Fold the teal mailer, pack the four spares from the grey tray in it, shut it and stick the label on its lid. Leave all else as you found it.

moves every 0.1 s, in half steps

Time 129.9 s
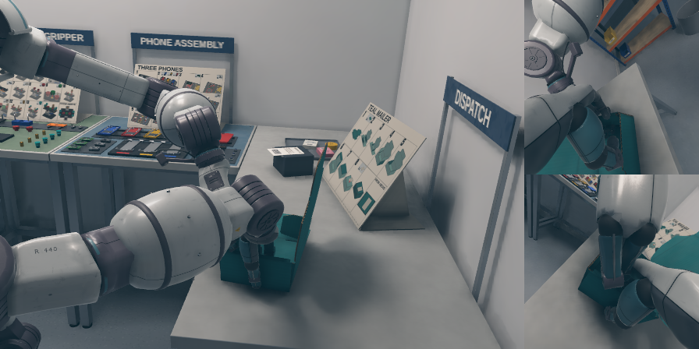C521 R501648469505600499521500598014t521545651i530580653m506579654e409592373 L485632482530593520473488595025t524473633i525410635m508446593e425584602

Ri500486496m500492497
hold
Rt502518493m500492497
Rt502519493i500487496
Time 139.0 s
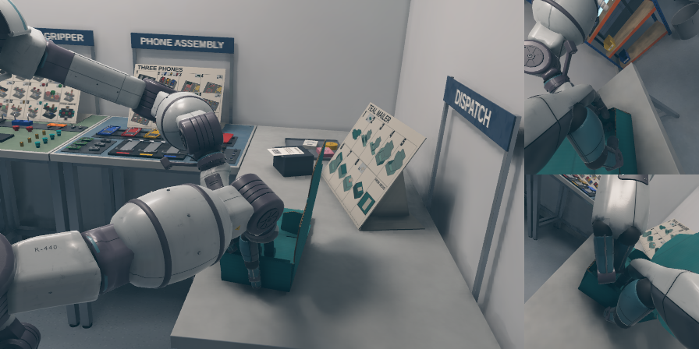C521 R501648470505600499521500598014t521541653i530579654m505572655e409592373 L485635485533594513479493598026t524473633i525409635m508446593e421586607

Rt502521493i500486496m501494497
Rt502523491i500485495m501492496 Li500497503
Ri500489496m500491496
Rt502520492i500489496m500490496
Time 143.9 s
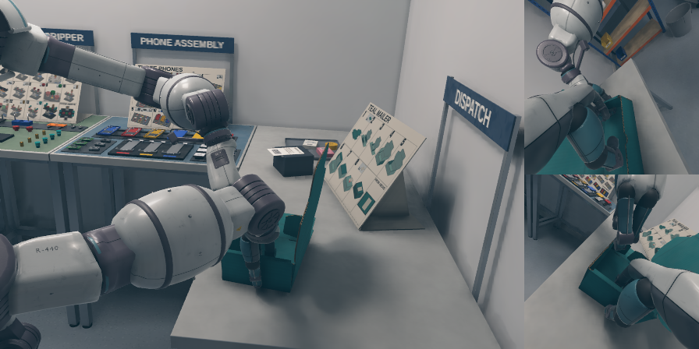C521 R501648469505600499521500598007t522546652i530574653m506572654e409592373 L487626498532593518480488597025t524473633i525410635m508446593e419577616

Rt500499500i500501500m500501500
Rt500495500i500505500m500506500
Rt500488501i500512500m500510499
Rt499487501i500513501m500512499
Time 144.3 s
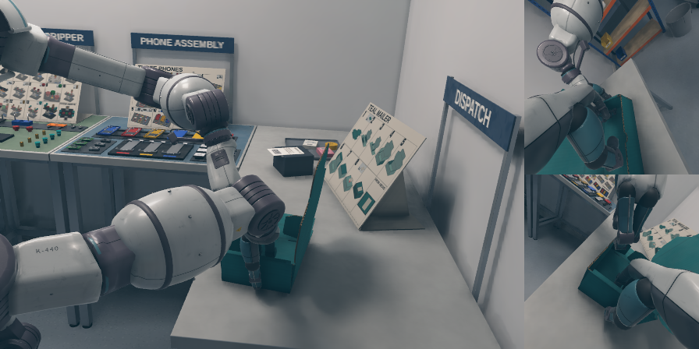C521 R501648469505600499521500598019t522540652i530580653m506579654e409592373 L487626498532593518480488597025t524473633i525410635m508446593e419577616

Ri500511501m500507500
Rt500497501i500503501
Rt500500501i500498501
Ri500496500
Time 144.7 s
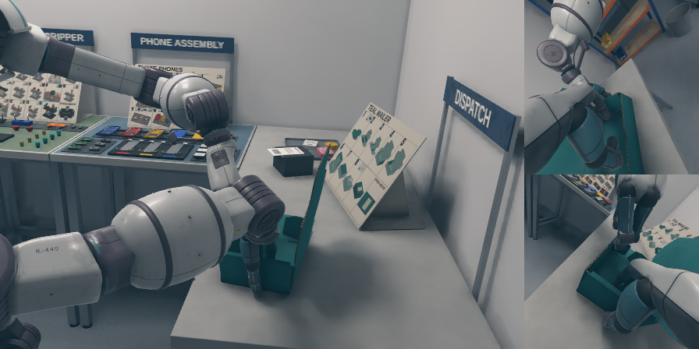C521 R501648469505600499521500598035t521532653i530589655m505586654e409592373 L487626498532593518480488597025t524473633i525410635m508446593e419577616

Rt500501500i500496500m501499501
Rm501498501
Ri500498500m500497500
Rt500501500i500498500m500499500
Rt500505499i500496499m500499499
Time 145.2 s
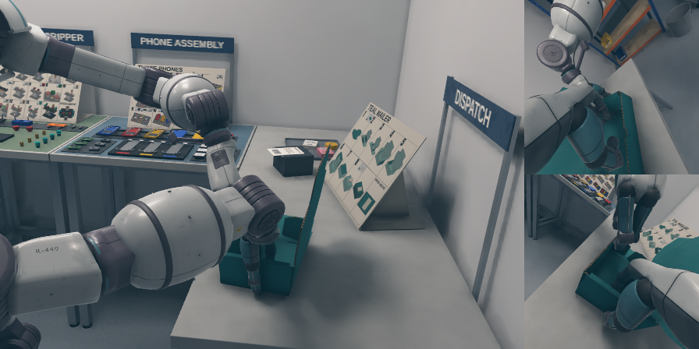C521 R501648469505600499521500598032t521532653i530585655m506584655e409592373 L487626498532593518480488597025t524473633i525410635m508446593e419577616

Rt501507499i500495499m500498499
Rt500506499i500496499
hold
Rt500503499
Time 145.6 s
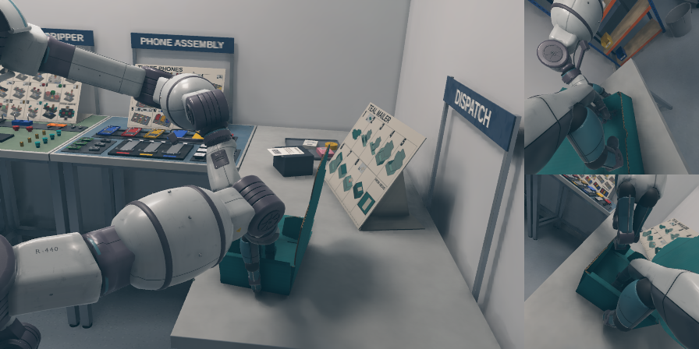C521 R501648469505600499521500598027t521535653i530583654m506583654e409593373 L487626498532593518480488597025t524473633i525410635m508446593e419577615

Rt500501500i500499500
R497498503
Rt500499500
hold
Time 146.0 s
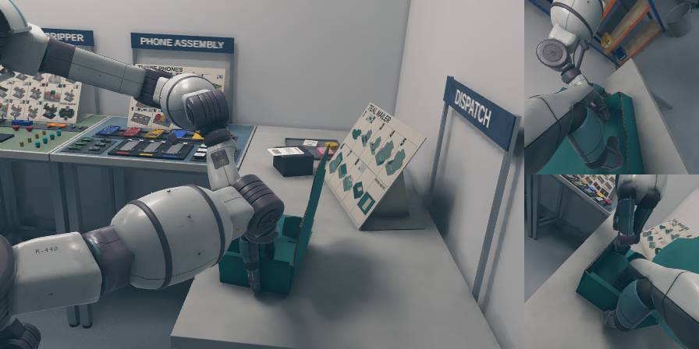C521 R501648470505600499521500598028t521535653i530584655m506583654e409592373 L487626498532593518480488597025t524473633i525410635m508446593e419577616

Ri500499500m500501500
hold
Ri499500500
Lt513494503i499490504m500500506
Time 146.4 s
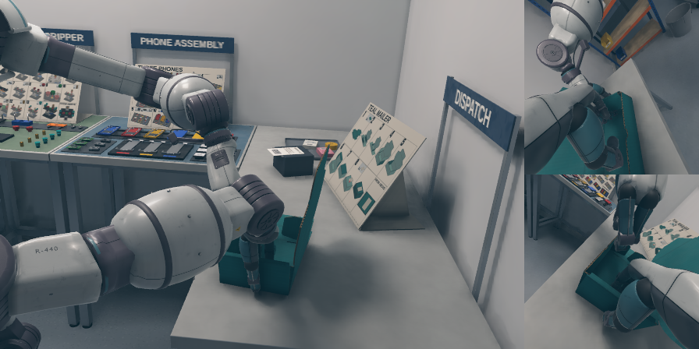C521 R501648470505600499521500598030t521533653i530584655m506584654e409592373 L487626498532593518480488597025t524473633i525410635m508446593e419577616

Lt543472501i501468510m498490534
Ri501499500 Lt558448488i505437500m497440561
Lt546430469i510434484m497386537
Lt509428458i510456480m500387497
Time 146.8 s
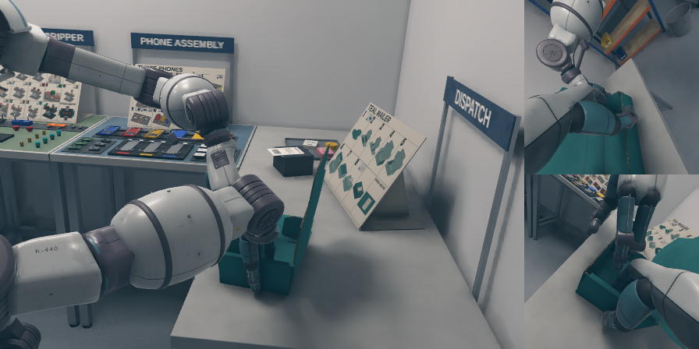C521 R501648469505600499521500598030t521534653i530584655m506584654e409592373 L487626498532593518480488597036t587423623i529346638m505388657e419577616

Lt488450468i508482487
Lt486474480i504493493
Lt492495498i498507507m497498498
Lt496516512i490541528m497543518
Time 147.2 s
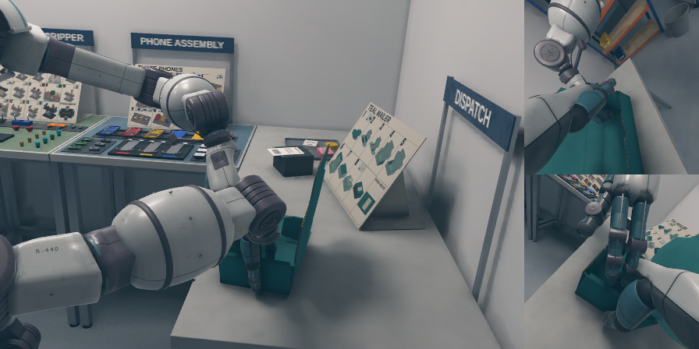C521 R501648469504600500522499598030t521533653i530584655m506584654e409592373 L487626498532593519481487597028t578373590i537327624m509323637e419577616

Lt488535519i489582533m497600502
Lt474549512i495598517m498610461
Lt461553496i499564502m499572440
Lt469537491i501533495m501521462
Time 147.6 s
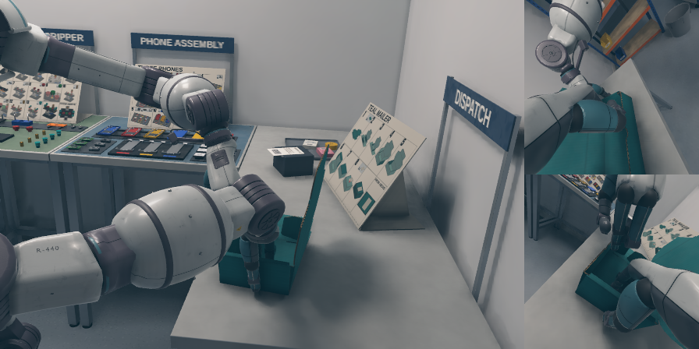C521 R501648470505600499521500598030t521533653i530584655m506584654e409592373 L487626498532593518480488597000t548424607i526429657m507442609e419577616

Lt483520496i500510497m501504489
Lt491504495i500502499m501501494
L500500497t498501497i500502499
R499498508500510500500 L498500478490504498500t498501498i500501500
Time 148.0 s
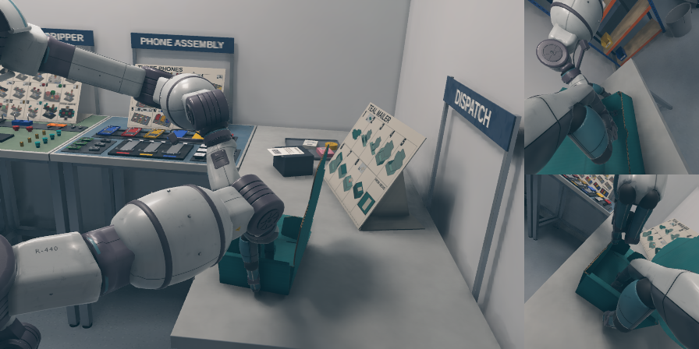C521 R501648470505600499521500598030t521533653i530584655m506584654e409592373 L487626498532593518480488597000t532444603i526440654m508446595e419577615

R500496516500518500500t500499500i500501500 L496500457479510494500t498501497i500503499
R500496516500514500500m500501500 L494500445474512493500i500501500e490526498
R500498510t500499500i500501500m500502500 L496500444474512493500t499500499i500501500e491526495
Rt500499500i500502500 L496500444472512494500i500499500e489528493
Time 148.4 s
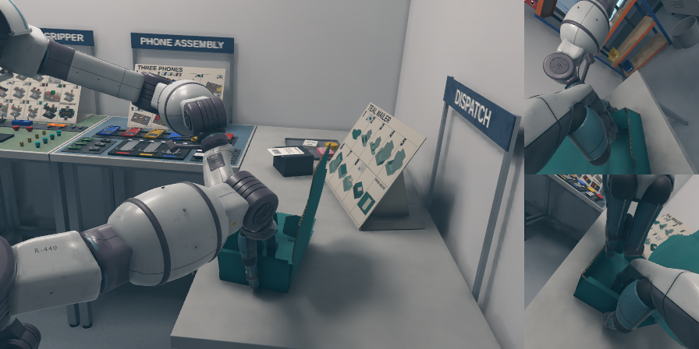C521 R500647472505600499530500595033t521532653i530585655m506585654e409593373 L486625486536593500487505599000t530445600i526440654m508446593e418582614

Rt500497500i500503500m500503500 L497502446472512494500
R500500500t500496500i500505500m500504500 L497500446471512493500
Ri500503500m500504500 L493500447474510493500
L495500465483506495500
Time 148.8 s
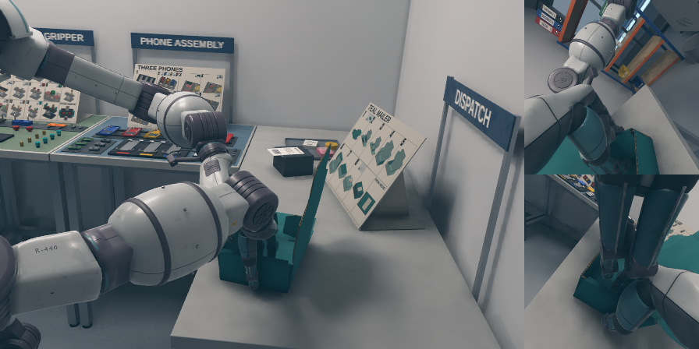C521 R501647473505600499530500595041t521528653i530590655m506590654e409593373 L485625474539590479496525597000t530445600i526440653m508446593e416589612

L499500486
hold
Rm500499500
L500502503499500498500
